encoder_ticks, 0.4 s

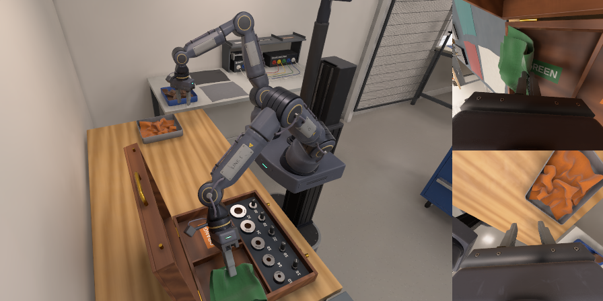R joints 10 12 -3 97 -20 67 -46, 419 -357 180, 0 0 -100, 65 -76 0, 44. L joints 0 46 -22 81 -58 54 23, 539 473 64, 0 66 -75, 1 -75 -66, 4. Torso joints 485. Base. Camera 723 814 772, -34 -73 -60, -91 41 2
2165,2183,2012,3151,1815,2816,1521,44,2042,2575,1798,2973,1391,2662,2313,4,485,0,0,2048

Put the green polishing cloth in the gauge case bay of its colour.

2165,2183,2012,3151,1815,2816,1521,44,1999,2615,1781,2994,1367,2667,2390,6,485,0,0,2048
